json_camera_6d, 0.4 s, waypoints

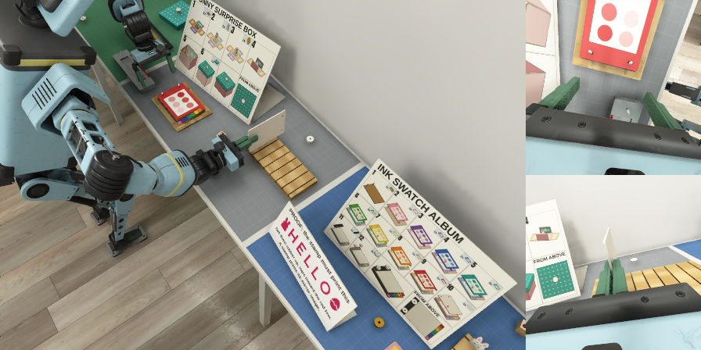R -31 -118 1326, 80 -50 32, 59 68 -42, 2. L -383 -359 1533, 15 69 71, -79 52 -33, 110. Base. Camera 1168, 0 -54 -84
{"right": {"position": [-0.031, -0.118, 1.326], "rotation": [0.009, -0.534, -0.846, 0.594, 0.683, -0.425], "gripper": 0.002}, "left": {"position": [-0.383, -0.359, 1.533], "rotation": [0.594, 0.508, -0.623, -0.790, 0.515, -0.333], "gripper": 0.110}, "base": [0.000, 0.000, 0.000]}

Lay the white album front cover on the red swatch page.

{"right": {"position": [-0.072, -0.157, 1.235], "rotation": [0.061, -0.478, -0.876, 0.647, 0.688, -0.330], "gripper": 0.000}, "left": {"position": [-0.384, -0.359, 1.533], "rotation": [0.594, 0.508, -0.624, -0.790, 0.515, -0.332], "gripper": 0.110}, "base": [0.000, 0.000, 0.000]}
